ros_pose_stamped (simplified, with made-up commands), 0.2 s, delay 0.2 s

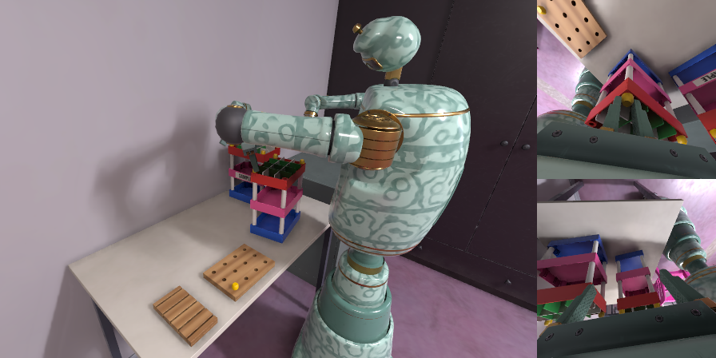R 398 -371 303, -1 50 -87, -100 -2 0, 110. L 448 22 300, -25 -15 -96, 52 -86 0, 19. Base. Camera 4 827 679, 39 -82 -42, -89 -45 4
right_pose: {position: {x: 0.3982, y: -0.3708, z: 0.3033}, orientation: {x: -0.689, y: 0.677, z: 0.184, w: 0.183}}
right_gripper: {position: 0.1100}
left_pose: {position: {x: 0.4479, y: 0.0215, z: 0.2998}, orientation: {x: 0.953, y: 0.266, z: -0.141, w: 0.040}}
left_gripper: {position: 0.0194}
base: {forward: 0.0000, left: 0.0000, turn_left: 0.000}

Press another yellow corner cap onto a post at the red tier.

right_pose: {position: {x: 0.3983, y: -0.3710, z: 0.3031}, orientation: {x: -0.689, y: 0.677, z: 0.184, w: 0.183}}
left_pose: {position: {x: 0.4485, y: 0.0223, z: 0.3004}, orientation: {x: 0.953, y: 0.266, z: -0.141, w: 0.040}}
left_gripper: {position: 0.0376}
base: {forward: 0.0002, left: 0.0001, turn_left: 0.000}
